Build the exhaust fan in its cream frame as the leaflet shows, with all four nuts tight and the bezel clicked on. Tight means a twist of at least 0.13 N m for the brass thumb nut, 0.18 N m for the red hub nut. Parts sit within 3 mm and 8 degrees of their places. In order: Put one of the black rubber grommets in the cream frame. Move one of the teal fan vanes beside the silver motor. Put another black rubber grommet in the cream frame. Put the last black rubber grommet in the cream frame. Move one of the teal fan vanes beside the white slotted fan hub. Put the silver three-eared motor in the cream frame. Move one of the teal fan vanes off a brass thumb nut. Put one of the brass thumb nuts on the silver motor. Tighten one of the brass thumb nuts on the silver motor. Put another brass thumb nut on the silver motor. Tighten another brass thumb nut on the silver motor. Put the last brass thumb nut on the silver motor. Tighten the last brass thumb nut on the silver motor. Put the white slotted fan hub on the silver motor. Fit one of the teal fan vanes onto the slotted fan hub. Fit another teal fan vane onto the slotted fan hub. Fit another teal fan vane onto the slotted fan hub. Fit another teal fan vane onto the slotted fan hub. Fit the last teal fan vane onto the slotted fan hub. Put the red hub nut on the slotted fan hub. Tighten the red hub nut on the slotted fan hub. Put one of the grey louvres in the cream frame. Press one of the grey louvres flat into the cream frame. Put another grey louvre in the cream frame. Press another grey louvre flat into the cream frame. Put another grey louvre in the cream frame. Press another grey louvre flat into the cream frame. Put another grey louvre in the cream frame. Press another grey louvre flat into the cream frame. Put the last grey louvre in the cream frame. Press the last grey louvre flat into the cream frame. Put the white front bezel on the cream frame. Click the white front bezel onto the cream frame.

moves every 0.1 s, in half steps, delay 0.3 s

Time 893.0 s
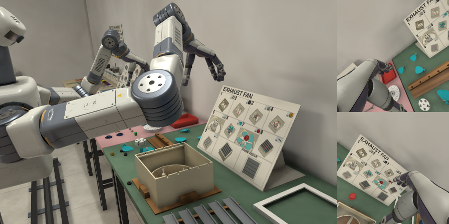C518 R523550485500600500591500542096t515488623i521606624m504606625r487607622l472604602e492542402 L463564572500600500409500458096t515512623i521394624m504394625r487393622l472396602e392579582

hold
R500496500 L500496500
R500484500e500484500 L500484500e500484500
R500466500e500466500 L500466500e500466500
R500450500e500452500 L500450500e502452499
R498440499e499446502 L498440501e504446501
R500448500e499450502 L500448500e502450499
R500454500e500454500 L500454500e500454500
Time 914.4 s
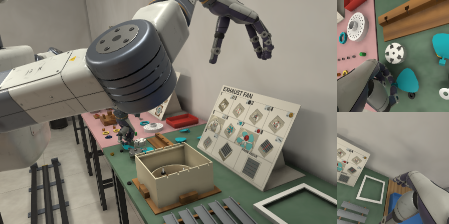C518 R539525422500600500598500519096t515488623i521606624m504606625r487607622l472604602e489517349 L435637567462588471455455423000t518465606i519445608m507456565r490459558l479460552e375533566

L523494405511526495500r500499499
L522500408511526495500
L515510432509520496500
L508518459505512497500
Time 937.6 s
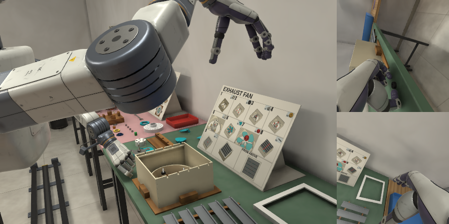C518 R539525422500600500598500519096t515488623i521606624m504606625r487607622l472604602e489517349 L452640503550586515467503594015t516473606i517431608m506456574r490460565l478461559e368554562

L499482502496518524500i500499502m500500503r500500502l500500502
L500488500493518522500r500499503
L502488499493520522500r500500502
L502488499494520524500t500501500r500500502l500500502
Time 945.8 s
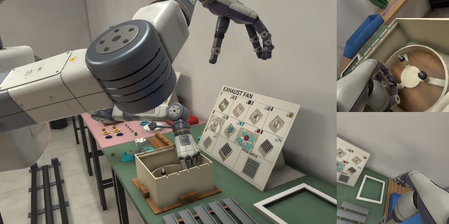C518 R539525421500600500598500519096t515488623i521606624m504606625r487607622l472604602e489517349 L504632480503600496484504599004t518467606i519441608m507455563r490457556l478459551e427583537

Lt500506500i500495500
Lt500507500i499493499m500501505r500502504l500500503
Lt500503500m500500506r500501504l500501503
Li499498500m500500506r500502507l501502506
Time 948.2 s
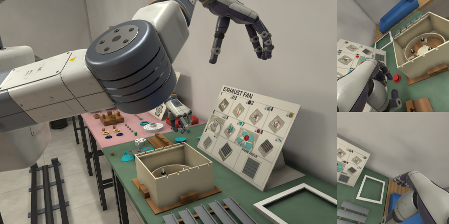C518 R539525421500600500598500519096t515488623i521606624m504606625r487607622l472604602e489517348 L502611525506599492440510579013t518473606i517433608m507457574r490460566l479460559e408569556

L495538609497468497500e479496506
L494540605497468497500
L496540598499470498500
L495542569499478498500
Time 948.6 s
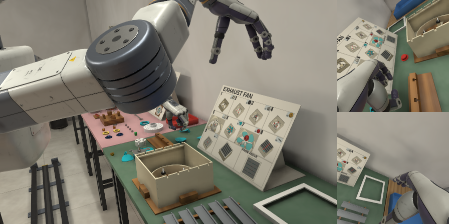C518 R539525421500600500598500519096t515488623i521606624m504606625r487607622l472604602e488517349 L501617547510599491424513564013t518473606i517433608m507457574r490460566l479460559e401568558

L499540535
L499528513500496500500
hold
hold
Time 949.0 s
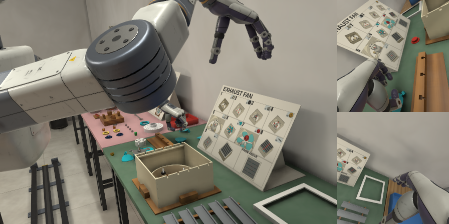C518 R539525422500600500598500519096t515488623i521606624m504606625r487607622l472604602e489517348 L500625564513599491414515549013t518473606i517433608m507457574r490460566l479460559e399569558

hold
L501518498502500501500
L503538495502502501500
L505548495
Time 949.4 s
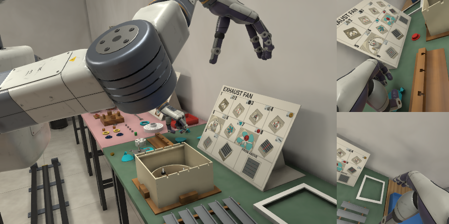C518 R539525421500600500598500519096t515488623i521606624m504606625r487607622l472604602e489517349 L501627565513599491414515548013t518473606i517433608m507457574r490460566l479460559e400571557

L503544497
L501534498
L499524498
L500514500
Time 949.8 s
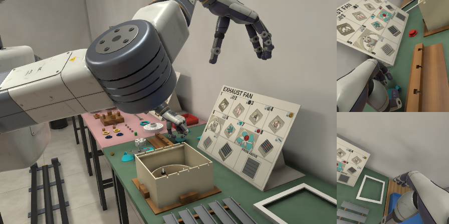C518 R539525422500600500598500519096t515488623i521606624m504606625r487607622l472604602e489517349 L501634564512599492414514549013t518473606i517433608m507457574r490460566l479460559e401573555

hold
hold
hold
Lt500495500i501505500
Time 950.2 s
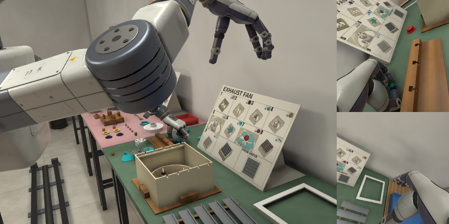C518 R539525422500600500598500519096t515488623i521606624m504606625r487607622l472604602e489517349 L501638564512599492414514549013t518473606i517433608m507457574r490460566l479460559e403576553

hold
Li501505500
Lt500498500i500505500
Li500505500
Lt500498500i500505500
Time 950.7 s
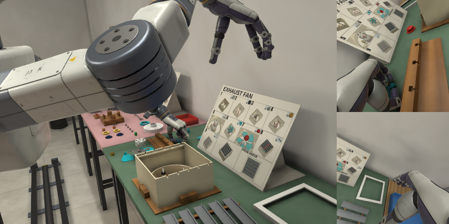C518 R539525422500600500598500519096t515488623i521606624m504606625r487607622l472604602e489517349 L501638564512599493414514549008t518470606i518437608m507457574r490460566l479460559e403576553

Lt500497500i501505500
Lt500496500i501505500
Lt500500499i500502498
L500500500t500498498i500503497m500500498r500500498l500500499
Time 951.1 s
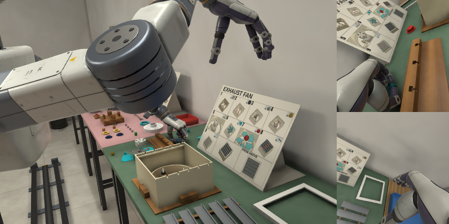C518 R539525422500600500598500519096t515488623i521606624m504606625r487607622l472604602e489517349 L501638564512599493414514549003t518467606i518443608m507457574r490460566l479460559e403576553

Lt501497498i501504497m500500497r500500497l500500497
Lt501495498m500500497
Li501504498m500500497r500500497
Li501505498m500500497r500500497l501499498
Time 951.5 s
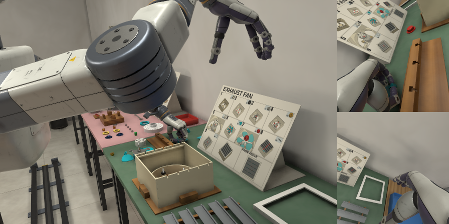C518 R539525421500600500598500519096t515488623i521606624m504606625r487607622l472604602e489517349 L501638564512599493414514549001t517467606i519445608m507457573r490460566l479460559e403576553

Lm500500497l501499498
Lm500500497r500500497l500499498
L500494500
L500486500m500500497r500499497l500500498
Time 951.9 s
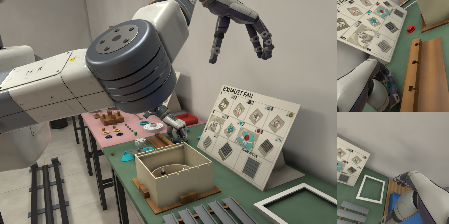C518 R539525421500600500598500519096t515488623i521606624m504606625r487607622l472604602e489517349 L501638564512599493414514549000t518465606i519445608m507457569r490460562l479460556e403576553

L496470499
L485454500500502500500m500499497r500499498l500499498
L461446500496506499500e455464526
L428450500491512498500r499499499e431456530
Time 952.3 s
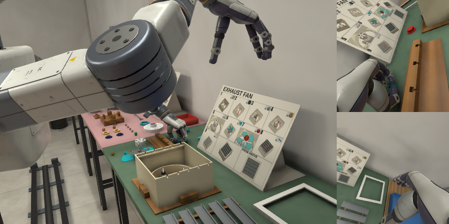C518 R539525422500600500598500519096t515488623i521606624m504606625r487607622l472604602e489517349 L501637564512599492414514549000t518465606i520445608m507457566r490459559l479459553e403575554

L399466499489518497500
L386484499487520497500
L382498500485520498500
L382506500485522500500
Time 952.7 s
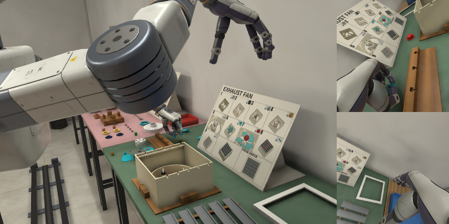C518 R539525421500600500598500519096t515488623i521606624m504606625r487607622l472604602e489517348 L494628564512599490416516552000t518465606i520445608m507456563r490458557l478458552e394569558

L382508500485522500500e440450509
L382508498485522500500e446448508
L382506498485520500500e446468499
L384506497486520502500e443500488
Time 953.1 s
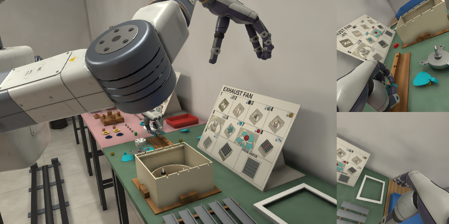C518 R539525422500600500598500519096t515488623i521606624m504606625r487607622l472604602e489517349 L472626563512597480424522561000t518465606i520445608m507456563r490458557l478458552e378561561

L382510500486520502500
L386516500486520504500
L409526501488516503500
L448540499492510502500
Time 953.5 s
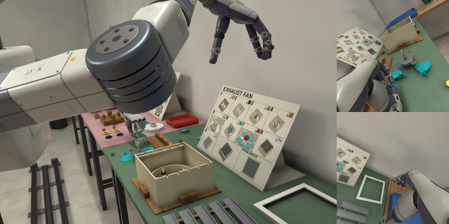C518 R539525421500600500598500519096t515488623i521606624m504606625r487607622l472604602e488517348 L449627562509595470433528569000t518465606i520445608m507456563r490458557l478458552e367554561

L479540499e507522496
L496524501
hold
hold
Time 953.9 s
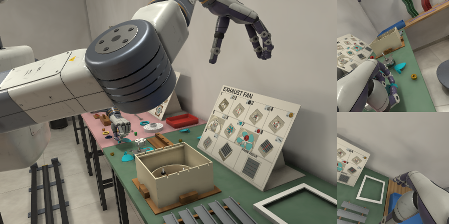C518 R539525421500600500598500519096t515488623i521606624m504606625r487607622l472604602e489517349 L432631562505592462441533573000t518465606i520445608m507456563r490458557l478458552e361558558

hold
hold
L500508500499500498500t502496499i500505497r500499499l500500499
L498514501499502496500
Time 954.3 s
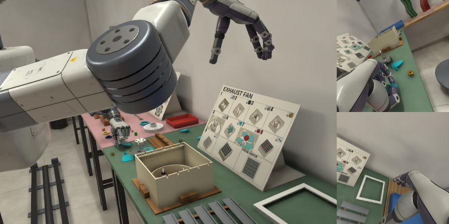C518 R539525422500600500598500519096t515488623i521606624m504606625r487607622l472604602e488517349 L431634562504592462441533574000t518465606i520445608m507456563r490458557l478458552e362559558

L498520499498502494500
L498518499498502494500
L499512498499500496500
hold
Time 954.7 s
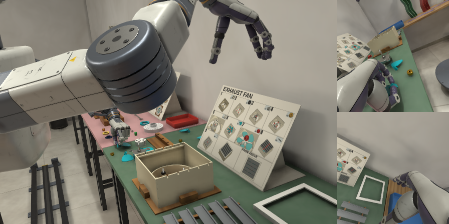C518 R539525422500600500598500519096t515488623i521606624m504606625r487607622l472604602e489517349 L431636562505592461442534574000t518465606i519445608m507456563r490457556l478458551e362561558

hold
hold
Lt500498499i500502499
Lt500499500i500501500
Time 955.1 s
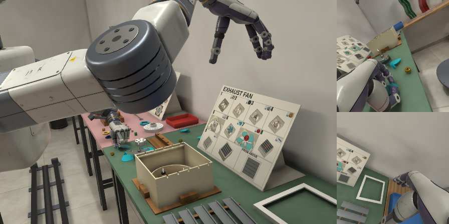C518 R539525421500600500598500519096t515488623i521606624m504606625r487607622l472604602e489517349 L431638561507592461443536574000t519465606i519445608m507456563r490457556l478458551e362563557

Lt500502500i500498500
Lt500505500i499496499
Lt500510500i499488499m500501503r500501502l500501501
Lt499508500m500500506r500503503l501503503
Lt499502500i499493500m500501507r500502506l500501504
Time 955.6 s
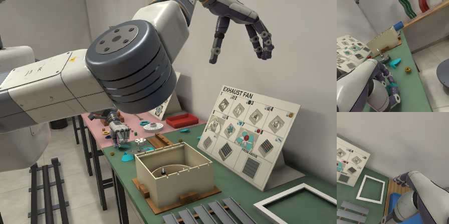C518 R539525421500600500598500519096t515488623i521606624m504606625r487607622l472604602e488517349 L431638561507592461443536574002t518467606i519444608m507456563r490457556l478458551e362563557

Lm500500506r500501504l501501503
Lt499499500m500500505l501500506
Lt499499500r500500502
L500490500r500500502
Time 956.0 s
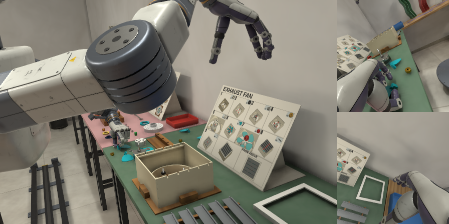C518 R539525421500600500598500519096t515488623i521606624m504606625r487607622l472604602e489517349 L431638561507592461443536574014t518474606i517433608m507457570r490460560l478460554e362563557

L500470500m499500501r500500502
L517454494502510501500r500500502e508462516
L546452478506524507500m500500501r500500502
L566460468509536510500r500500502
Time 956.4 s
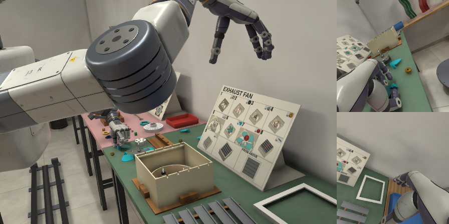C518 R539525422500600500598500519096t515488623i521606624m504606625r487607622l472604602e489517349 L431637561507592461443536574013t517473606i517433608m507456573r490460563l479461559e362563557

L572472467511540510500
L571478469513540509500
L573480464515542509500
L581478461517546508500
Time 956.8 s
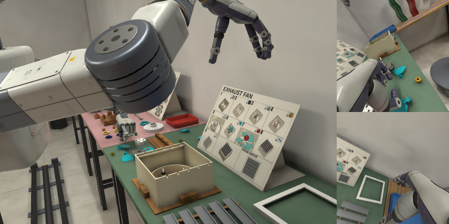C518 R539525421500600500598500519096t515488623i521606624m504606625r487607622l472604602e488517349 L439629557497593465455530584013t517472606i517433608m506456574r490460565l479460559e368558561

L583482460517546508500
L563500471514534505500
L537514482507520502500
L513516493
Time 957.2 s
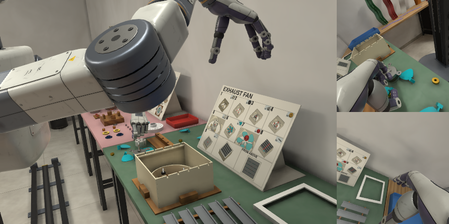C518 R539525422500600500598500519096t515488623i521606624m504606625r487607622l472604602e489517349 L453625551483596477480519596013t517472606i517433608m506456574r490460566l479460559e384566560

L502506499
hold
hold
L497518497502500499500
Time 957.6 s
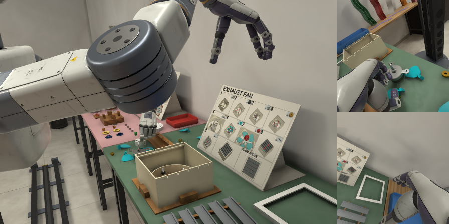C518 R539525421500600500598500519096t515488623i521606624m504606625r487607622l472604602e489517349 L460627548478596484493514599013t517472606i517433608m506456574r490460566l479460559e397572556

L493534496
L491544496
L493540498501500502500
L497534497
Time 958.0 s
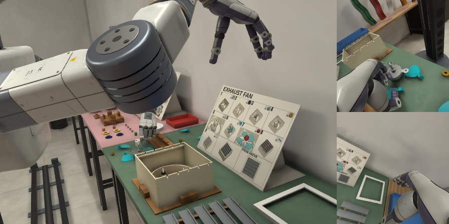C518 R539525421500600500598500519096t515488623i521606624m504606625r487607622l472604602e489517349 L459629548478596485493514599013t517472606i517433608m506456574r490460566l479460559e396572556

L499524496
L498520499i500500501
hold
Li499500503
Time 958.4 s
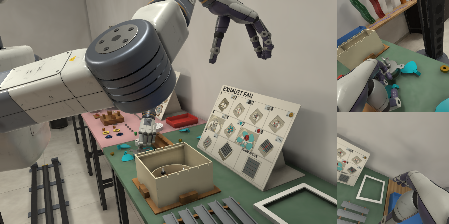C518 R539525421500600500598500519096t515488623i521606624m504606625r487607622l472604602e489517349 L458635547478596484492514599013t517472606i518433606m506456574r490460566l479460559e397575555

hold
hold
L500504500i499499503
L502490501
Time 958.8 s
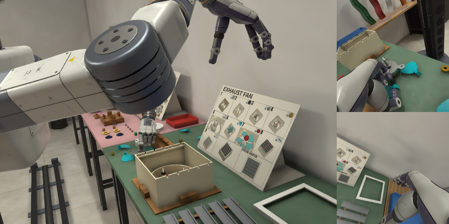C518 R539525421500600500598500519096t515488623i521606624m504606625r487607622l472604602e489517349 L458635547479596483493515599012t517472606i518434606m506456574r490460566l479460559e397575555

L503476503
L505462503
L503458503i500500499
L502464501i500500498
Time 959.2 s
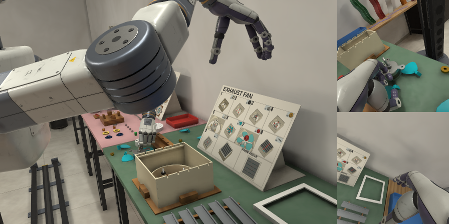C518 R539525422500600500598500519096t515488623i521606624m504606625r487607622l472604602e489517348 L458634547478596484493514599013t517472606i517433609m506456574r490460566l479460559e397575555

L502478501
hold
hold
hold
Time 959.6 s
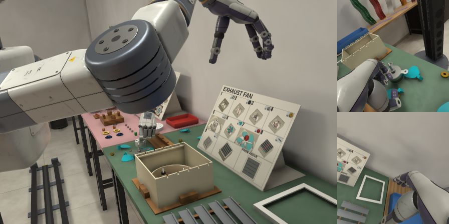C518 R539525421500600500598500519096t515488623i521606624m504606625r487607622l472604602e488517349 L459626548478596485492513599013t517472606i517433608m506456574r490460566l479460559e396572556

hold
L498518499
L496538499
L493550498
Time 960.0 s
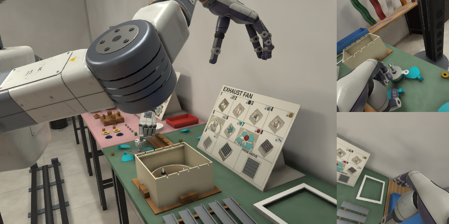C518 R539525422500600500598500519096t515488623i521606624m504606625r487607622l472604602e489517349 L459626548478596485492513599013t517472606i517433608m506456574r490460566l479460559e396572557

L493544498
L495534497
L497524497499500498500
L498520499i500500501
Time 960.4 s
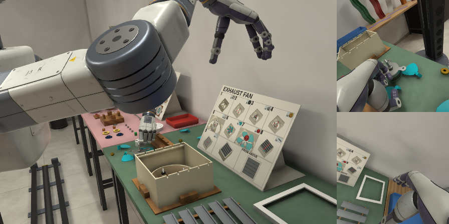C518 R539525422500600500598500519096t515488623i521606624m504606625r487607622l472604602e489517349 L458633548478596485492514599013t517472606i517433608m506456574r490460566l479460559e396574555

hold
hold
L498502501i499500503
L501488502
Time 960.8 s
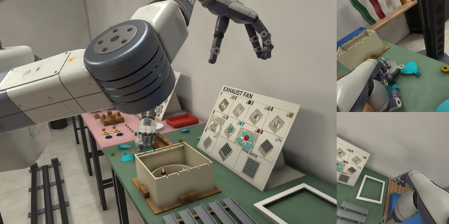C518 R539525421500600500598500519096t515488623i521606624m504606625r487607622l472604602e489517349 L458635547479596483492515599012t517472606i518434606m506456574r490460566l479460559e397576554

L503474503
L505462503
L505458503i500500499
L502464501
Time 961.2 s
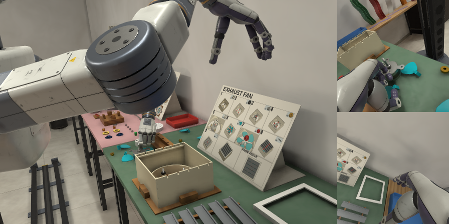C518 R539525422500600500598500519096t515488623i521606624m504606625r487607622l472604602e489517348 L458634547478596484492515599013t517472606i517434609m506456574r490460566l479460559e396575555

L503478503
hold
hold
hold
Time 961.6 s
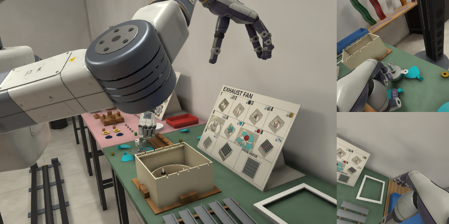C518 R539525421500600500598500519096t515488623i521606624m504606625r487607622l472604602e488517349 L459626548478596485493514599012t517472606i517434608m506456574r490460566l479460559e396573556

hold
L497518497
L495538495499502502500
L493550496
L495544497
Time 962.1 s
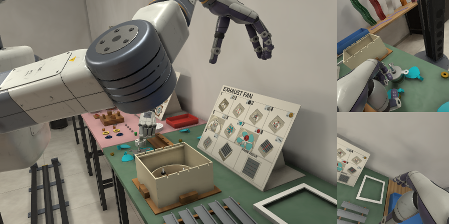C518 R539525421500600500598500519096t515488623i521606624m504606625r487607622l472604602e489517349 L459626548478596485493514599013t517472606i517434608m506456574r490460566l479460559e396572556

L497534497
L497524497
L498520499502500499500
hold
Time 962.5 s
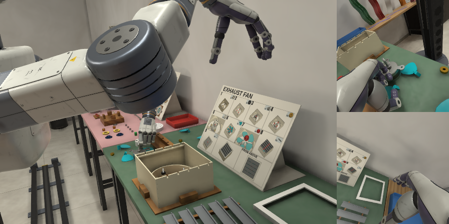C518 R539525422500600500598500519096t515488623i521606624m504606625r487607622l472604602e489517349 L458634547477596484493515599013t517472606i517434608m506456574r490460566l479460559e397575555

hold
L498504501i499499502
L501488502e494486510
L503474503i499499502
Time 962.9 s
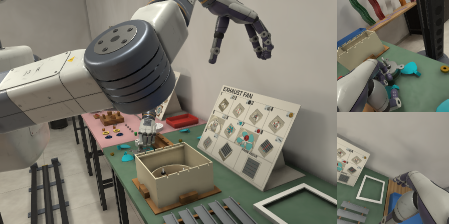C518 R539525421500600500598500519096t515488623i521606624m504606625r487607622l472604602e489517349 L458635547478596483493516599012t517472606i518434606m506456574r490460566l479460559e397576554

L505460503i500499501
L502458501
L503464503i500500499
L503480503
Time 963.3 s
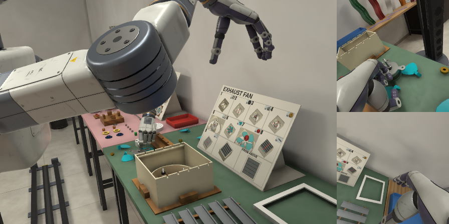C518 R539525422500600500598500519096t515488623i521606624m504606625r487607622l472604602e489517349 L458632548477596484493515599013t517472606i517433608m506456574r490460566l479460559e397574555

hold
L502498499
hold
hold
